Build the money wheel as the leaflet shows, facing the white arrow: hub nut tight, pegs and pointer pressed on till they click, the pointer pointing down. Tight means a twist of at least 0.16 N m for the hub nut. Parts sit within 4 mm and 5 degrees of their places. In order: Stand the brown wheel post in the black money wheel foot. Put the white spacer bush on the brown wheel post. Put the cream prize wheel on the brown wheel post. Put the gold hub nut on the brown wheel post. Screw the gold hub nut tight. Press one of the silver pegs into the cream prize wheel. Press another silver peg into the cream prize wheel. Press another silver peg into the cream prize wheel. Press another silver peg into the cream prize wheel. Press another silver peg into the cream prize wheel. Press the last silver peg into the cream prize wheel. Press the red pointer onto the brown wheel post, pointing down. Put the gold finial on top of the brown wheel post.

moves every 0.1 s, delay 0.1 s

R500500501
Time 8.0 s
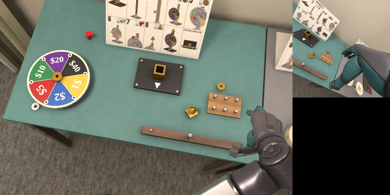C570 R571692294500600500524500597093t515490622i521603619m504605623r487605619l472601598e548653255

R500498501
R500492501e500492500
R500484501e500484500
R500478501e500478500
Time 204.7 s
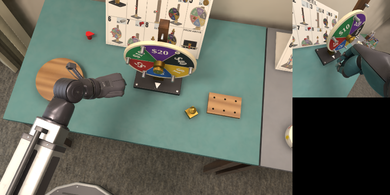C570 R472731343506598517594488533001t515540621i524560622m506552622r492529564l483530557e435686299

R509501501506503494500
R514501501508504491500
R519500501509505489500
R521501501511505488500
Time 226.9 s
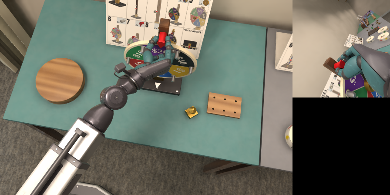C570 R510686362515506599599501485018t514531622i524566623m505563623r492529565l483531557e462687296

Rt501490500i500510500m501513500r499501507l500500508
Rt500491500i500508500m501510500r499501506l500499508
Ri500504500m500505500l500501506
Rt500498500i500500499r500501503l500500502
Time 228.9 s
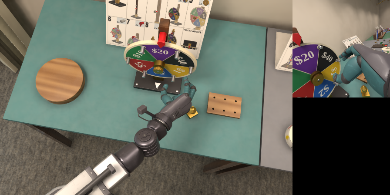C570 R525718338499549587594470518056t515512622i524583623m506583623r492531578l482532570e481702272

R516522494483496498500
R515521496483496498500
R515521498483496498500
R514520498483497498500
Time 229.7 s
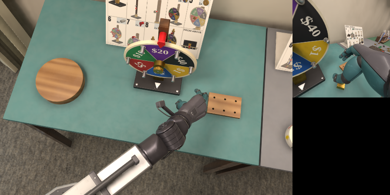C570 R538738334496585552589479541056t515512622i524583623m506583623r492531578l482532570e497701278

R509519500483499499500
R509519501483499498500
R508521500482499498500
R507522500483500498500
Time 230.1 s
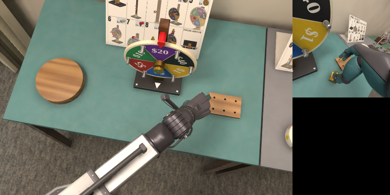C570 R542747332497596528587489547056t515512622i524583623m506583623r492531578l482532570e502701285

R507521501484500498500
R506519502485499498500
R503516502488499499500
R501511500492500499500
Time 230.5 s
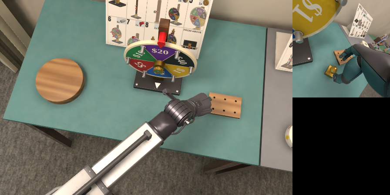C570 R545756331500600505587498550056t515512622i524583623m506583623r492531578l482532570e504704295

hold
hold
hold
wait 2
R500512501
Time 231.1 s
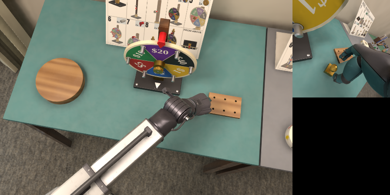C570 R545758331500600500587500549056t515512622i524583623m506583623r492531578l482532570e505706298

R500524501t500502500i500499500m500498500
R500528501t500506500i500496500m500495500
R500528501t500509500i500493500m500492500
R500524500t500510500i500490500m500490500
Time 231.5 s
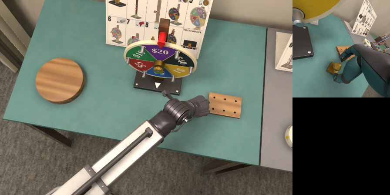C570 R545766331500600500587500549052t515514622i524581623m506581623r492531578l482532570e505713298

R500519500i500489500m500489500
R500510501t500504500i500489500m500489500
R500504501t500495499i500498499m500499499
Rt501504498i499497499m500498498r500499497l501500498
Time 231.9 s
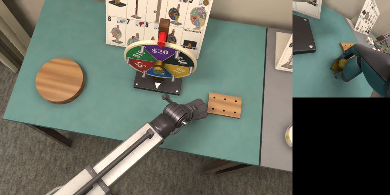C570 R546774331500600500587499549036t515520623i524571624m506571624r492531578l482532570e505720298

Rt502513496i499496499m500497498r500499496l501499496
Rt502515496i499494499m500495498r500499496l502499496
Rt501517496i499490499m500491498r500499496l502499496
Rr500499496l502500496
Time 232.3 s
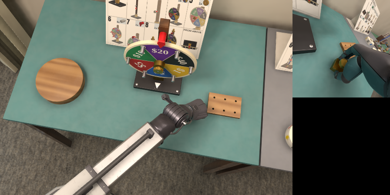C570 R546775331500600500587499549035t516521621i524571623m506570622r492531575l482531567e505720298

Rr500499496l501499496
Rr500499496l501499496
Rr500499496l500499496
R500498501r500499496
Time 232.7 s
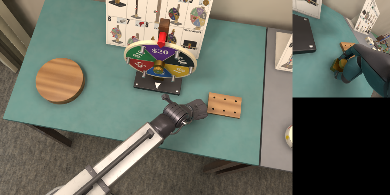C570 R546775331500600500587499549034t515521622i524570623m506570623r492529571l484530561e505720298

R500490501r500499496l500501498
R500479502r500500496
R499467502500499501500
R498458503500497501500
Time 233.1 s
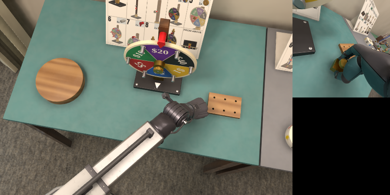C570 R546770331500600500587499549034t515520622i524570623m506570623r492528567l483531558e505716298

R498453504500494500500r500500497l500500499
R497450505500492500500
R495450506500491500500
R495451506500491500500
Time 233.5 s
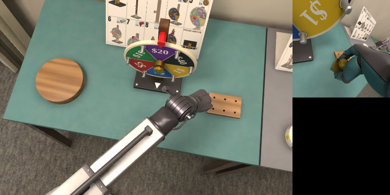C570 R545750333500600500583500556034t515520622i524570623m507570623r492528564l483531556e505699298

R495450506500491500500
R495450507501491500500
R494450509501490500500
R492452510500490500500
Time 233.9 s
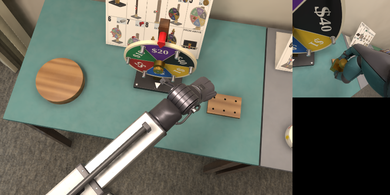C570 R542728335500600501574499567034t515520622i524570623m507570623r492528564l483531556e506680297

R491453512500490500500
R490454513501490500500
R489454515501490500500
R488454517500490500500
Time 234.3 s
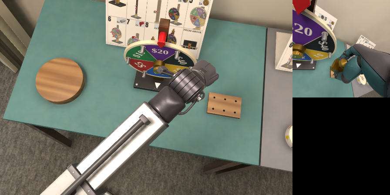C570 R538707340501600501562498578034t515520622i524570623m507570623r492528564l483531556e505662299

R486454519500490500500
R484456521501489500500
R483457524501489501500
R482460527500489501500
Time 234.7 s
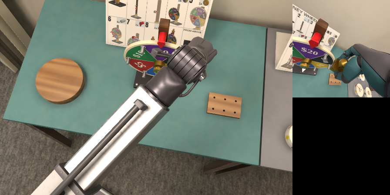C570 R532686348501600502549498587034t515520622i524570623m507570623r492528564l483531556e504644305

R480462530500489500500
R478467532501489500500
R476475533501488500500
R476484532500488501500
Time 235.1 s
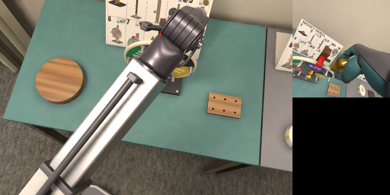C570 R523670360500600503534497594034t515520622i524570623m507570623r492528564l483531556e501630315

R479495526500489501500
R484504519500491501500
R492505510
hold
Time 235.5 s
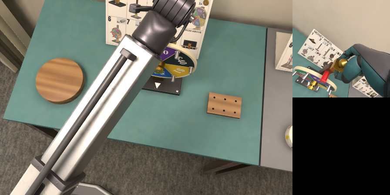C570 R514667372499600502518498598034t515520622i524570623m507570623r492528564l483531556e498627325

hold
hold
hold
R500501501
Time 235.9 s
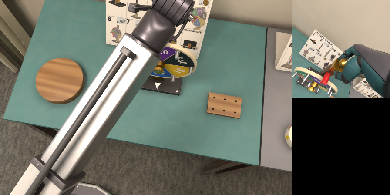C570 R513667372499600502517498599034t515520622i524570623m507570623r492528564l483531556e498627326

R501502501502500500500
R502504502
R501505502
R501506501
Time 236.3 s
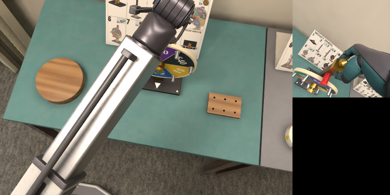C570 R514669373499600504517496598034t515520622i524570623m507570623r492528564l483531556e499628325

R500506501
R500505500t502515497m499491497
R500500501
R500499501
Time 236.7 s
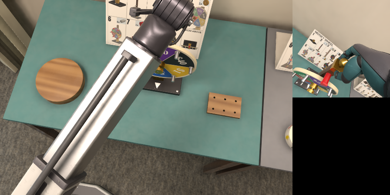C570 R514670373499600504517496598034t515520622i524570623m506570623r492528564l483531556e499630325

hold
hold
hold
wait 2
R501495500
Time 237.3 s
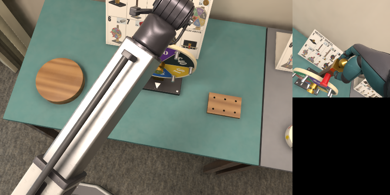C570 R514670373499600504517496598034t516520622i523569623m506569623r492528564l483531556e499630325

R501491500
R500493500t500517496i500491498m500493498
hold
hold
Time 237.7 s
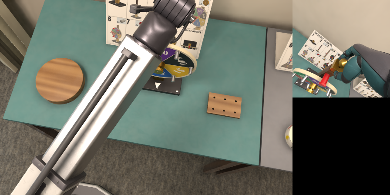C570 R514667373499600504517496598034t515520622i524569623m506569623r492528564l483531556e499628325

hold
hold
R500501500501500500500t502516497m499492498
R499503500
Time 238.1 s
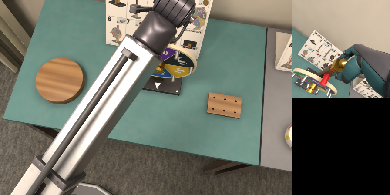C570 R514667373499600504517496598034t514520622i524569623m506569623r492528564l483531556e499628325

R498504500502499499500
R497505500
R498505499
R499505500
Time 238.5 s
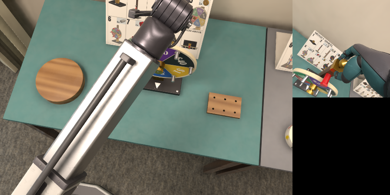C570 R513670372500600507516494598034t515519622i524568623m506569623r492528564l483531556e498631324

R500505501
R500499501
R500498500
hold
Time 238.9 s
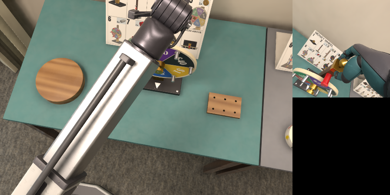C570 R513670372500600506516494599034t515519622i524568623m505569623r492528564l483531556e498631324

hold
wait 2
R500497501
R500495501
R500493500
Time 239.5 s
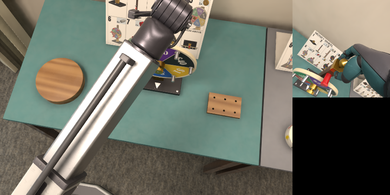C570 R513669372500600506516494599034t515519622i524568623m505569623r492528564l483531556e498630324

R501493500t503517496m500492497
R501496500
R500498500
hold
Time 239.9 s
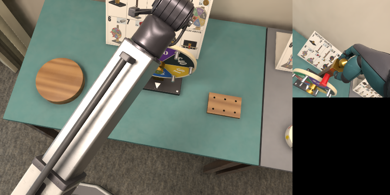C570 R514667372500600506516494599034t516519622i524568623m506568623r492528564l483531556e498628324

hold
hold
R500501500t500517496
R499503500500500499500
R499505499
